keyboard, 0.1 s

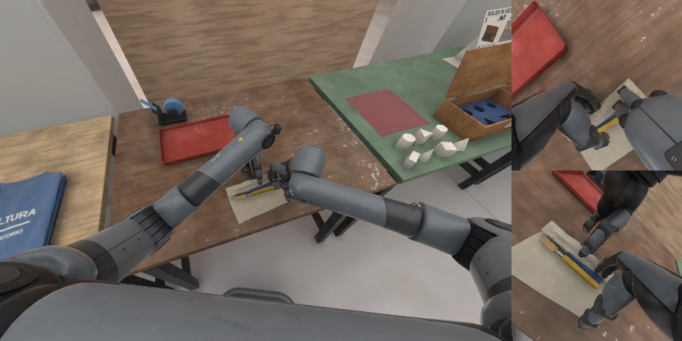R 84 595 357, 7 99 -15, -42 17 89, 86, tips 17 -5 124, 28 97 124, 6 98 124, -13 41 67. L 3 580 384, 23 77 -60, 28 -64 -71, 49, tips 17 -14 123, 27 -80 125, 6 -80 125, -13 -40 66. Base. Head 6 54. Camera 634, 0 81 58, 100 0 0

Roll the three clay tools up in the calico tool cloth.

L> r2 s1 x1
